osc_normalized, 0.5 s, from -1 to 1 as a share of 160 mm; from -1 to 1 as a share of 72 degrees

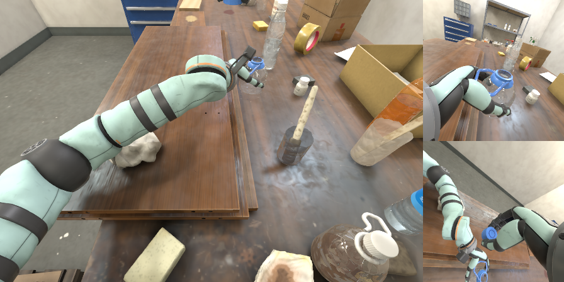R 623 -40 314, -1 1 -100, 42 91 0, 24, tips 13 20 105, 18 57 106, 4 57 105. L 723 -122 114, 24 -83 -50, -96 -28 0, 62, tips 13 -3 105, 18 -77 106, 3 -78 105. Camera 277 -2 384, 64 -1 -77, -2 -100 1

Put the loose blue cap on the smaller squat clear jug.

[0.060, 0.133, -0.258, 0.000, -0.006, 0.217, 0.77, 0.000, 0.000, 0.000, 0.000, 0.000, 0.000, 0.000, 0.000, 0.000, -0.319, 0.517, -0.006, 0.000, 0.000, 0.000, -0.18, 0.000, 0.000, 0.000, 0.000, 0.000, 0.000, 0.000, 0.000, 0.000]
